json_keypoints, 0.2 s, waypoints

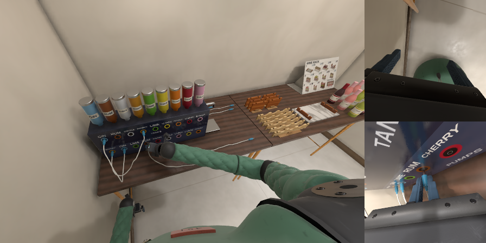R 655 43 881, 64 52 -57, 0 -75 -67, 12. L 440 242 429, 0 0 -100, 0 -100 0, 110. Base. Camera 135 -23 1615, 66 -19 -72, -28 -96 0
{"right": {"points": [578.7, -18.8, 950.2, 655.1, 55.1, 892.1, 655.3, 31.0, 870.6]}, "left": {"points": [439.9, 242.0, 549.0, 439.6, 177.1, 428.9, 439.6, 307.1, 429.1]}, "base": [0.0, 0.0, 0.000]}

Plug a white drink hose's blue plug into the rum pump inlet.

{"right": {"points": [587.2, -19.8, 950.1, 663.1, 50.3, 888.3, 663.3, 35.3, 874.8]}, "left": {"points": [439.6, 241.6, 549.4, 439.4, 176.7, 429.3, 439.4, 306.7, 429.4]}}
